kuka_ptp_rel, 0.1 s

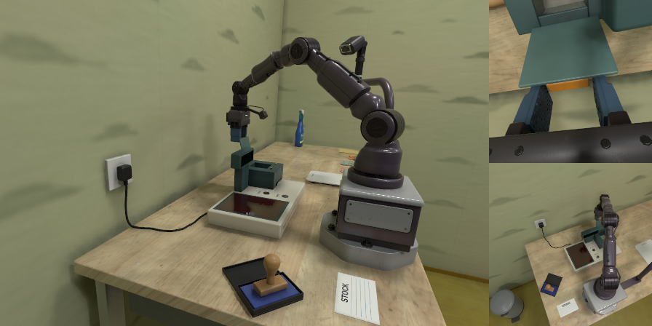R joints 22 47 -8 69 7 64 -30, 466 -230 212, 0 0 -100, 0 100 0, 48. Camera 71 758 386, 34 -91 -25, -93 -36 4

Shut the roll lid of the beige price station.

GRIP(45.4)
